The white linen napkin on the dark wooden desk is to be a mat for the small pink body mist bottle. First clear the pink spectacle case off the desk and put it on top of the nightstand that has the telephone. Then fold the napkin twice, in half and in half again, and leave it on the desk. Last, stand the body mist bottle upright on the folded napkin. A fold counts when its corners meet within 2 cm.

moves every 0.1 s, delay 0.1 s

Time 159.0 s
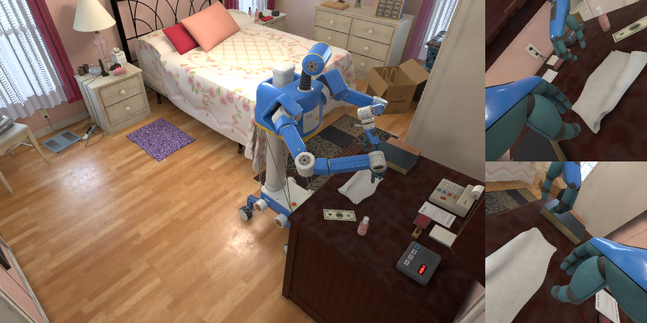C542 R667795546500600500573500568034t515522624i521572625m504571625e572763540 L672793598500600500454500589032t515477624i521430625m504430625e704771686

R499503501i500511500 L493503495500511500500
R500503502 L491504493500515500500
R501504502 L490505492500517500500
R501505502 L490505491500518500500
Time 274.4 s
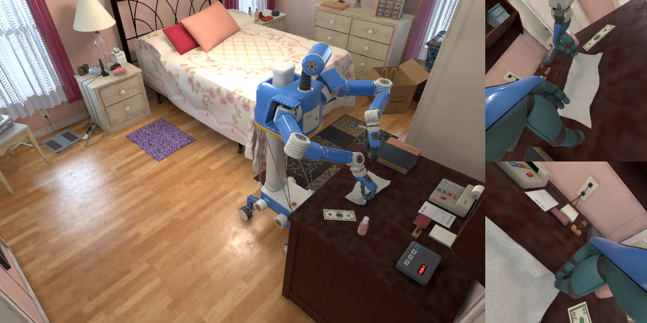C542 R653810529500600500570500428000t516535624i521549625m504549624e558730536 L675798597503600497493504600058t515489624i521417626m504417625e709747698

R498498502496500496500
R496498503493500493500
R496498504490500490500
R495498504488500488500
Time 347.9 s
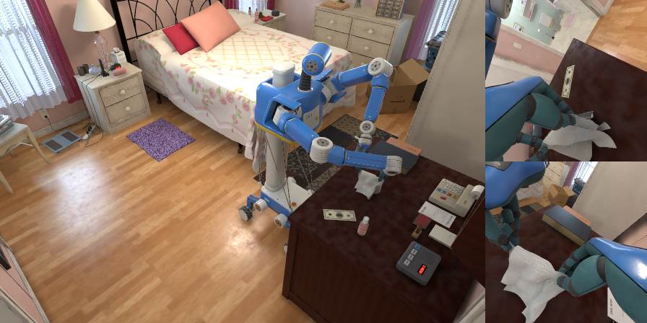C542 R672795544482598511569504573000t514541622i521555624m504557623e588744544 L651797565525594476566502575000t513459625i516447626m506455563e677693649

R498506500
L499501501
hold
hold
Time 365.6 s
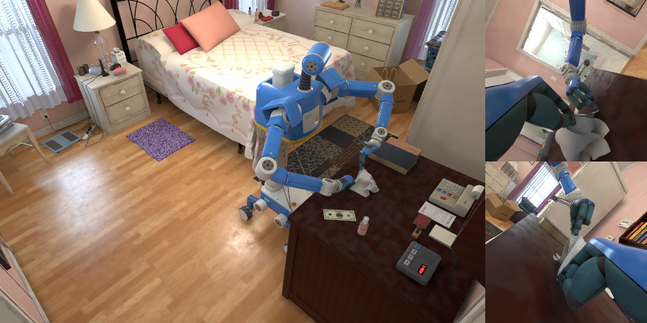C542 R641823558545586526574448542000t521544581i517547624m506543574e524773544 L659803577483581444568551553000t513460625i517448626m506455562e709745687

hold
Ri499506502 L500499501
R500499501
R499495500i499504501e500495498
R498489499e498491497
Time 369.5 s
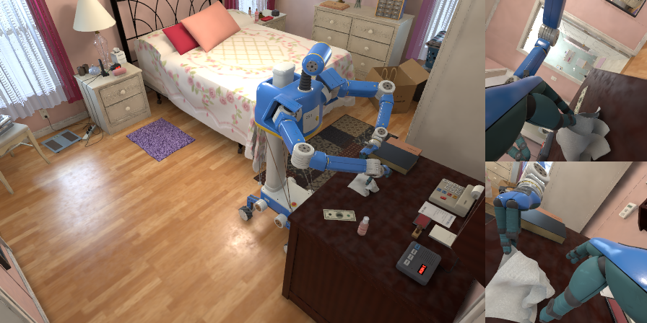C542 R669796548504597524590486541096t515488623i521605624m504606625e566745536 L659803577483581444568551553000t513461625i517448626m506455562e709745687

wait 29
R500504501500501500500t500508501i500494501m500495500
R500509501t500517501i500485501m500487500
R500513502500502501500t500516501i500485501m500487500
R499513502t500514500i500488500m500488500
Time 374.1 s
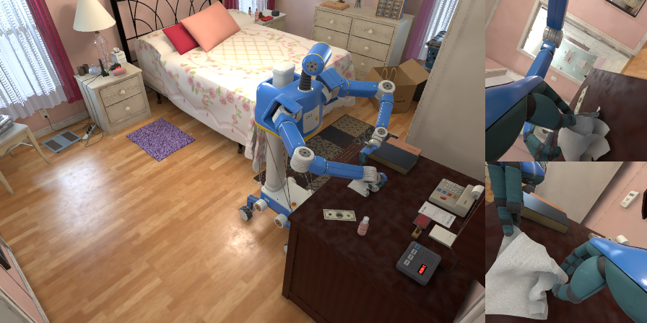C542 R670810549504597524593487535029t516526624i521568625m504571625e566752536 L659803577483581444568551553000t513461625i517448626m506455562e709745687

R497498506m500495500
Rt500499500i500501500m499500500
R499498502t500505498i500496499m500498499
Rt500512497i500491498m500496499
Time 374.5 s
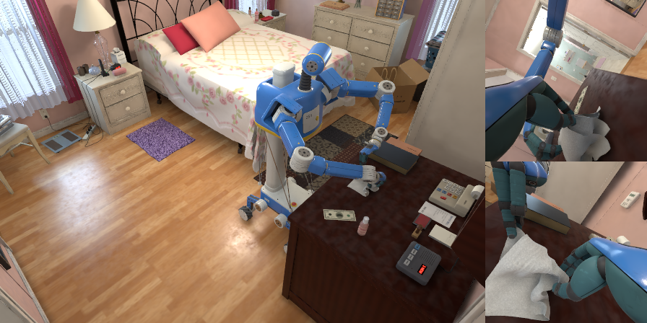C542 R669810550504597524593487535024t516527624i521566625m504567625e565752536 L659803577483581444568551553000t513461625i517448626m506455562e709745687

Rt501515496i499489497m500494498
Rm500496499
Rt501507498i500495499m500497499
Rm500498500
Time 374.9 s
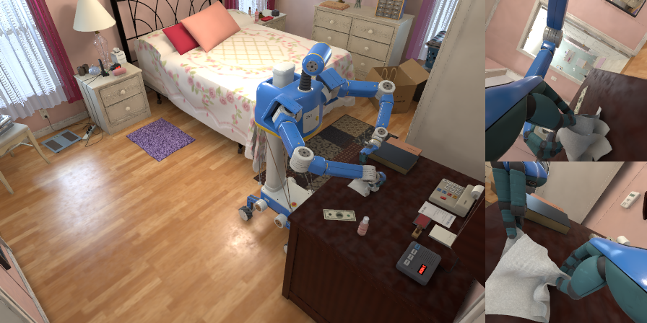C542 R669810550504597524593487535006t516539621i520558623m504562623e565752536 L659803577483581444568551553000t513461625i517448626m506455562e709745687

Rt500504499i500496499m500498500
Rt500505499i500495499m500498500
Rm500498500
Rt500506499i500494499m500497500
Rt500506498i499493498
Rt500507498m500497500
Rt500508498i499492498
hold
Ri500491497m500497499
Rt501510497
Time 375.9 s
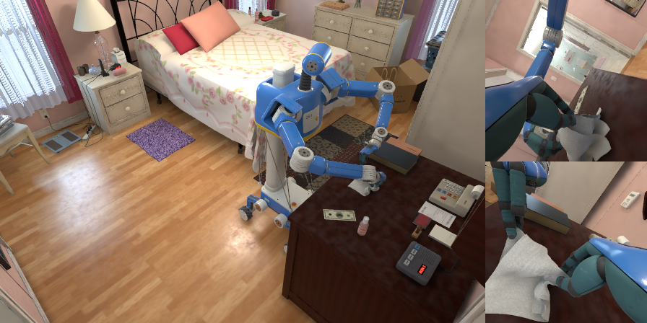C542 R669810550504597524593487535002t516540623i521556625m504556624e565752536 L659803577483581444568551553000t513461625i517448626m506455562e709745687

Ri500491497m500496499
Ri499491497
hold
Rt500511496i499490496
R500497501500499500500 L498497499501500499500
R501494500500497501500 L497495497502499498500
R502491500499495501500 L496493496503498496500
R502489500499494501500 L495492496505498495500
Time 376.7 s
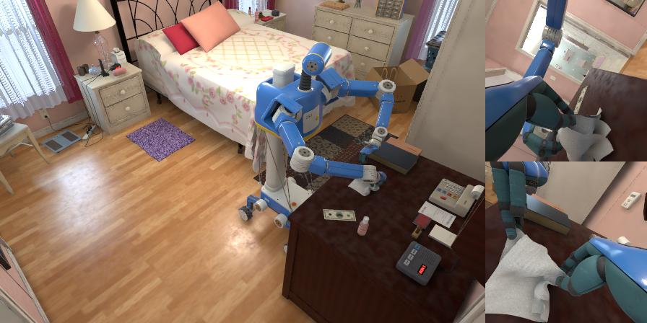C542 R669810550503597524592488537001t516540623i521556625m504556624e566752536 L659803576484582445568550554000t513460625i517448626m506455562e709743686

R502488500499494501500e511493502 L495491496505498495500
R502488501499494501500 L495491495505498495500
R502489501499494501500 L495491496505497495500
R502489500499494501500 L496491495505497495500
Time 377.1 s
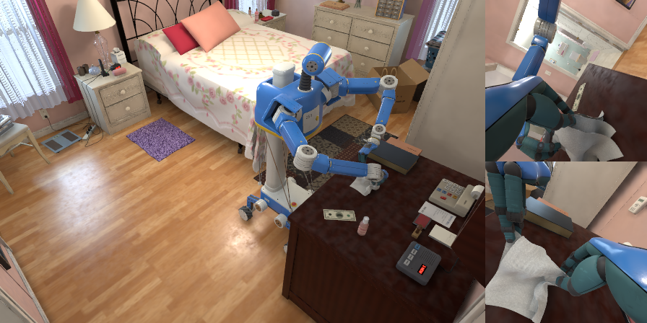C542 R670806550500597523589490545001t516540623i521556625m504556624e570749537 L657800574491586450570541559000t513460625i517448626m506455562e707732680

R502489499499494500500 L496491496505497495500
R502488500499494500500 L496491496505498495500
R502488501499494501500 L496490496505498495500
R502488500498494501500 L496490496505498495500
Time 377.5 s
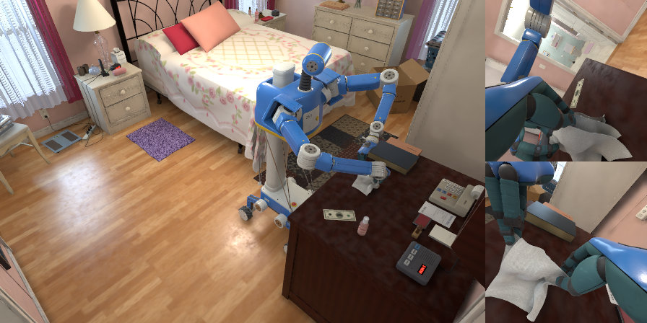C542 R671802550497598521585491552001t516540623i521556625m504555624e573748538 L656797572499590456570532564000t513460625i517448626m506455562e703719673

R502488500498494501500 L496489496504497495500
R502485500498495501500 L496488496504497494500
R502483500499495502500m501497499 L496488497504498494500
R501483500499494502500 L496488497505498495500
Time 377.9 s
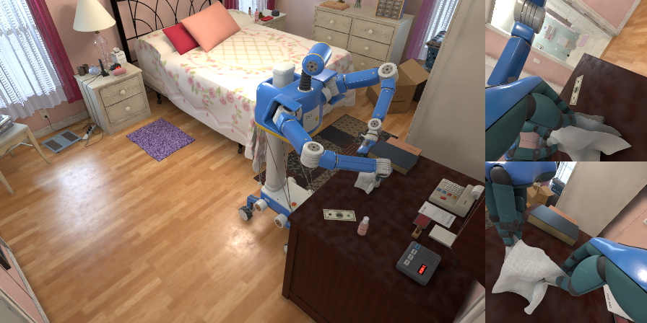C542 R672797549494598519580494559001t516540623i521556625m504555624e578746539 L655793571507592462570523568000t513460625i517448626m506455562e696706666

R501482499499494502500 L496489497505498495500
R501482499499495502500 L497489496505497494500
R502482499499494501500 L497489496504497494500
R501482500498494501500 L497488497504497495500
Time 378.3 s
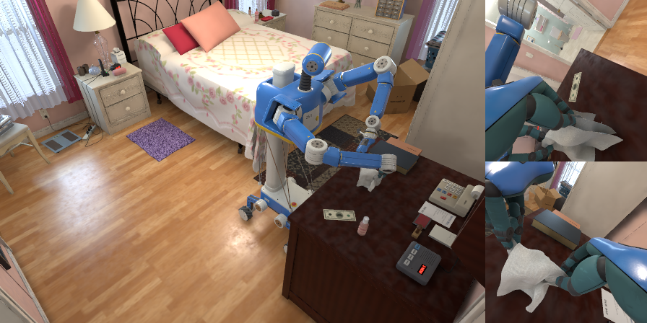C542 R673790548490598517575497566001t516540623i521556625m505555624e582743541 L654789569515594468569513572000t513460625i517448626m506455562e686694660

R501483500498495502500 L497488497504498495500
R501485500499495502500 L497489498504498495500
R500489500 L497493499
L499496500
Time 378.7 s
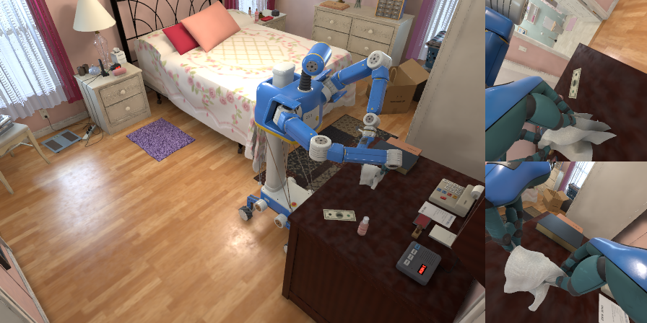C542 R674784548486598514570499571001t516540623i521556625m505555624e587740543 L654785568523594474567504574000t513460625i517448626m506455562e675684656

hold
hold
hold
hold
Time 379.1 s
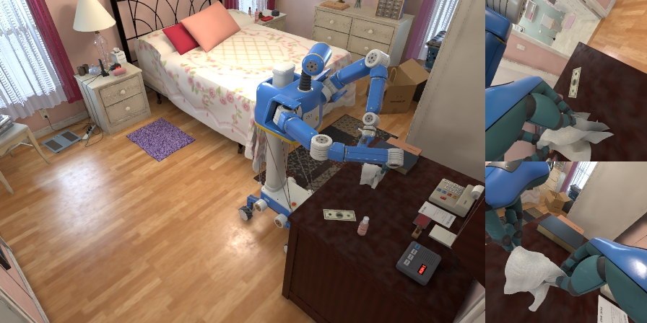C542 R674783547486598514569499572001t516540623i521556625m505555624e588739543 L654785567524594475566503575000t513460625i517448626m506455562e673683656

hold
hold
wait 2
R494500496501500499500e498500498 L493500495
R488502490502500498500e491503495 L486502488499500501500
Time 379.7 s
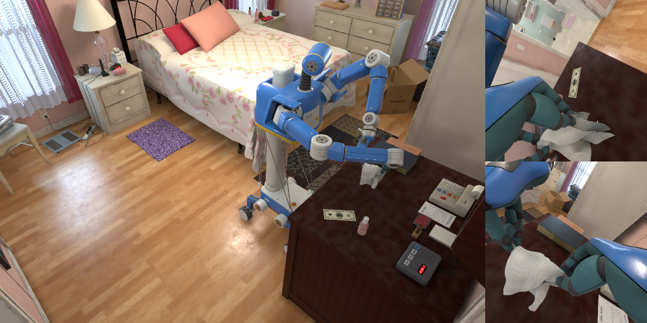C542 R674783547486598514569499572001t516540623i521556625m505555624e588739543 L654785568524594475567503575000t513460625i517448626m506455562e673683656

R481504483503501496500e483507491 L479504481498501502500
R477505478505501495500e478510490 L476506478498502503500
R476505477505501495500e478509492 L475505476498502504500
R476505478505501495500 L475505477498501504500
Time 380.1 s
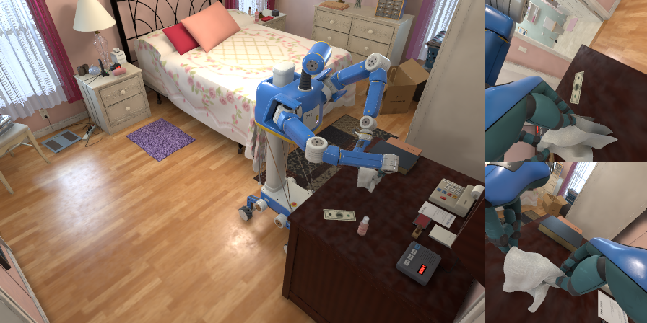C542 R669785543490598518570494571001t516540623i521556625m505555624e581741540 L648786562522594473567505574000t513460625i517448626m506455562e671687649

R477505480505502495500 L481506482497501504500
R479506482505502495500 L488508489497502505500
R489509491505501496500 L499510499496502506500
R500512501504501497500 L508510508496502506500
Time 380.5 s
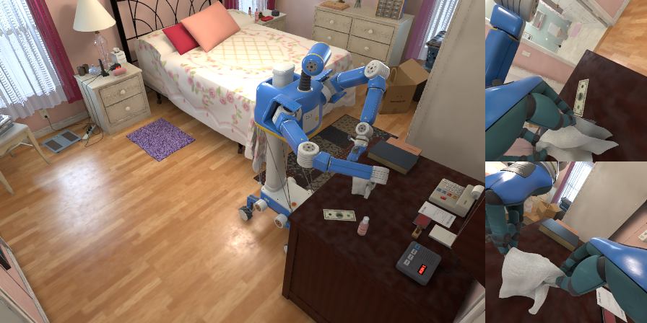C542 R658788532499597526570482569001t516540623i521556625m505555624e571745537 L638790552515594470568512572000t513460625i517448626m506455562e672694642

R508512509503501497500 L514510514496502506500
R511510512 L516508516496502506500
R512507514501500499500 L516505517497502505500
R512505515500500499500 L515503517497502505500
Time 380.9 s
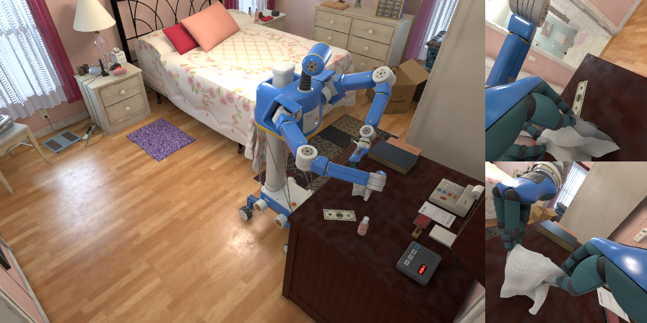C542 R660793534503595530570476567001t516540623i521556625m505555624e571750537 L642794556506593465569521569000t513460625i517448626m506455562e686705648

R512504515e508501503 L515502517498502505500
R513502515 L516501517498502504500
R513501515 L516501517497501504500
R513501515 L516501517497501504500
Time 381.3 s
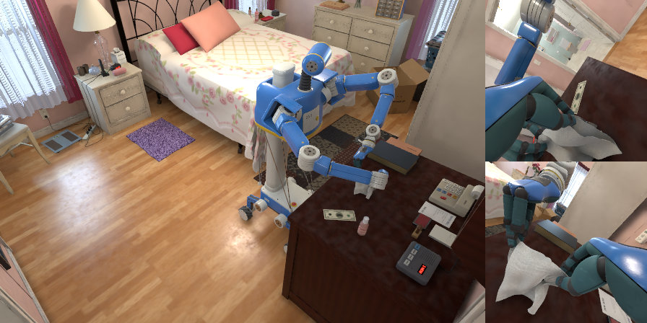C542 R665795539504595531570476567001t516540623i521556625m505555624e574751538 L648796562499592462569528567000t513460625i517448626m506455562e696713658

R513501515 L516502517497501505500
R514500515 L516502517498502505500
R513501514 L515504516498502505500
R513502514 L515505515497501504500
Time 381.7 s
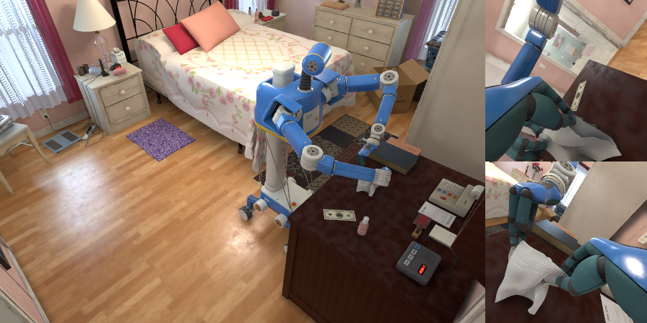C542 R671796545504595531570476567001t516540623i521556625m505555624e578752540 L655797568493591458568535564000t513460625i517448626m506455562e703721669

R512503513 L512505512497501505500e510526521
R512504514 L509505509497502505500e508526517
R510506512 L507506508498502505500e506524514
R508508510 L506507508498501505500e505524514
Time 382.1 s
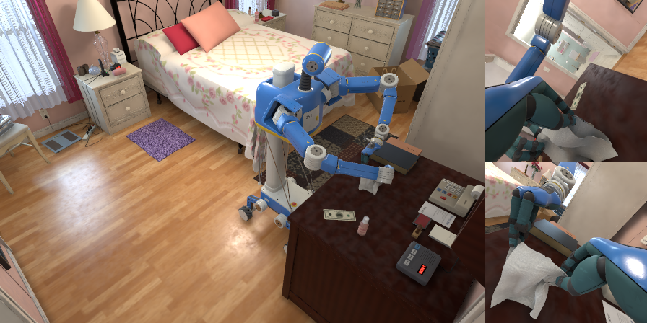C542 R677798550504595530570476567001t516540623i521556625m505555624e582753542 L660799573486588455567542561000t513460625i517448626m506455562e707730678

R507509508 L506507507498501505500e504523513
R507509508 L506508506497501505500e503523511
R506509508 L506507506497501505500
R504508507 L505507506498501504500
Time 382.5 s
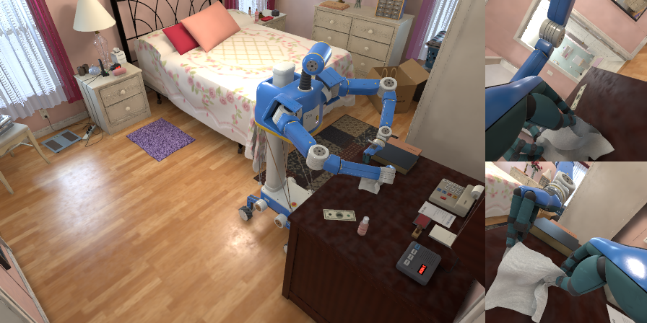C542 R680802554504595531570476567001t516540623i521556625m505555624e586755544 L662803576479585453565549559000t513460625i517448626m506455562e708739683

L503504504
R500500501
hold
hold
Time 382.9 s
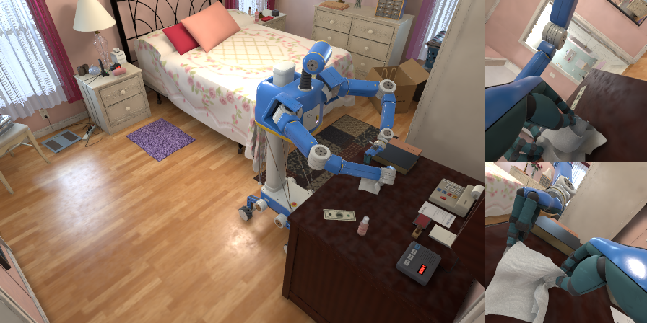C542 R682805555504595530570476567001t516540623i521556625m505555625e587756545 L664805577475584451563552557000t513460625i517448626m506455562e709743686

hold
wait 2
L498498500
hold
hold
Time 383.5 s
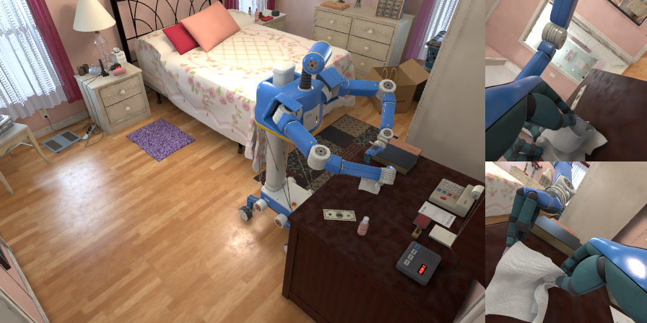C542 R682805555504595530570476567001t516540623i521556625m505555625e587756545 L664805577475584451563552557000t513460625i517448626m506455562e709743686

L499499500
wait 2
R499494501498499502500 L499495500499500500500
R499490501496499504500 L498491500
R499485501494498506500 L497486500498500500500
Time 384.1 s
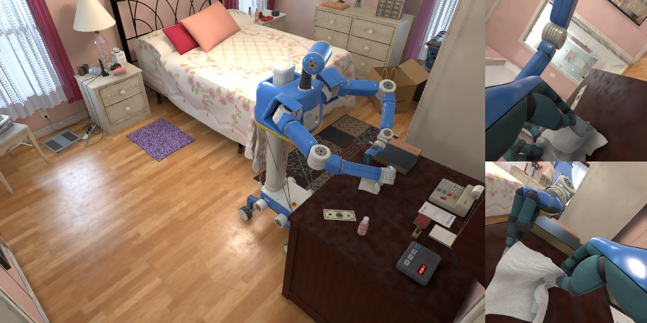C542 R682804555503595530570477567001t516540623i521556625m505555625e588755545 L664804577475584451563552557000t513460625i517448626m506455562e709743686

R499483501492498508500 L497482499497501500500
R499482501491498509500 L496480498497501500500
R499483501491498509500 L495480497497501500500
R498484500492497508500 L493481495497500500500
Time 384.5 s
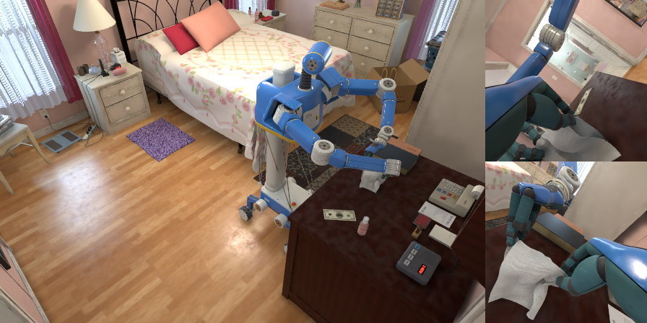C542 R681799555492598520570491571001t516540623i521556625m505555624e592748546 L663798576475582449564554555000t513461625i517448626m506455562e709741686

R497484499492497508500 L491483493497500501500
R496486498491498509500 L488485490497501501500
R495487497491498509500 L485487487497501501500
R492488494491497509500 L484491485498500501500
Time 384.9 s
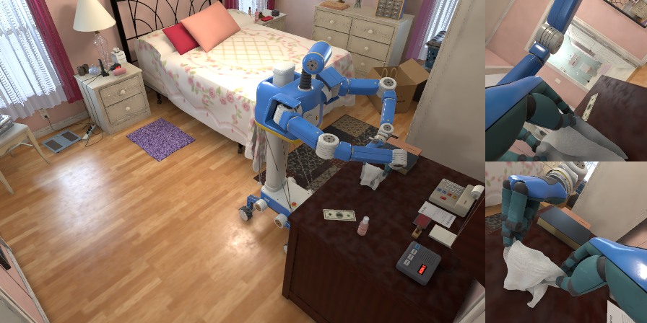C542 R680793554480598507567508573001t516540623i521556625m505555624e597741549 L660791573474580445564557552000t513461625i517448626m506455562e709739685

R488489491491497509500 L483494485499500502500
R485491488491497510500 L483496485499501502500
R483493486491498510500e506487506 L482496485498501502500
R482494484490497510500 L483496484
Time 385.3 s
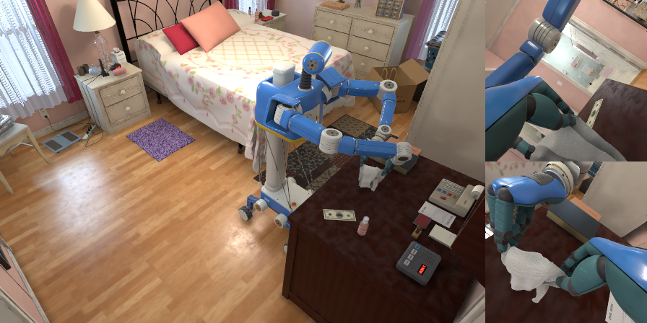C542 R676789550467594494562526574001t516540623i521556625m505555624e600736551 L653789567471578444563559551000t513461625i517448626m506455562e708741679

R481495483490497510500 L483496484498500501500
R481496484490497509500 L482496485498500501500
R482496484490497509500 L483497485498500502500
R481496484490497510500 L485496486
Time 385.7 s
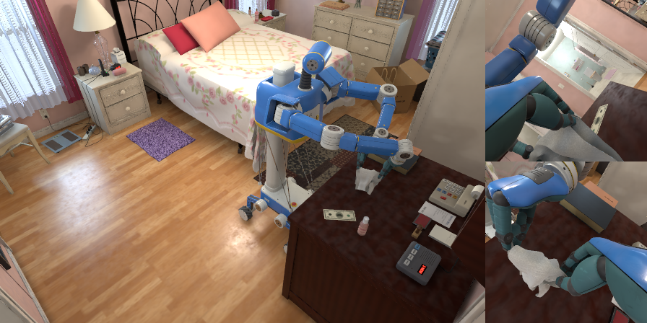C542 R669787542455587480554545571001t516540623i521556625m505555624e601731552 L646788560470576442562562549000t513461625i517448626m506455562e706744671

R482497485491498510500 L486496488499501501500
R485497488492498508500 L489497491
R489497491494498506500 L493498494499500501500
R493497496 L496498498
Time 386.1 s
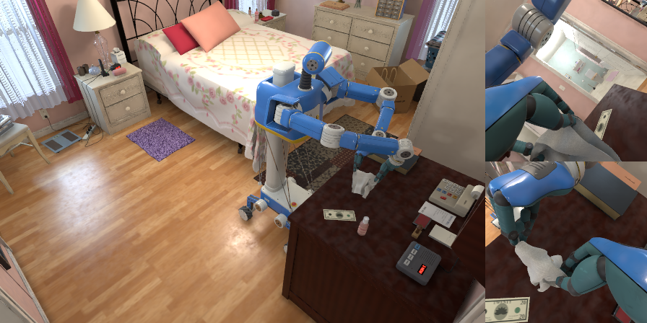C542 R662786535445577468545560566001t516540623i521556625m505555624e601729553 L641787555468575442561563547000t513461625i517448626m506455562e704746666

hold
hold
hold
hold
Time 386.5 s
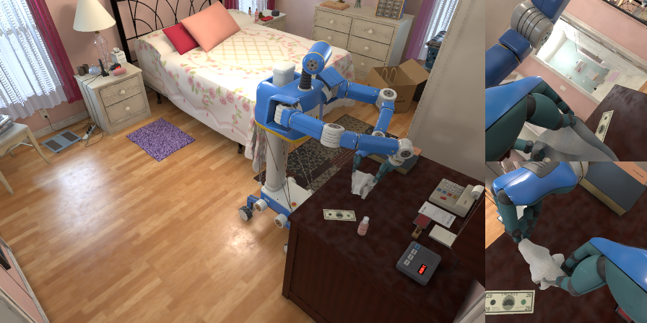C542 R660785534443575465543563565001t516540623i521556625m505555624e601729553 L640787554468574441561564547000t513461625i517448626m506455562e704746665

hold
hold
hold
hold
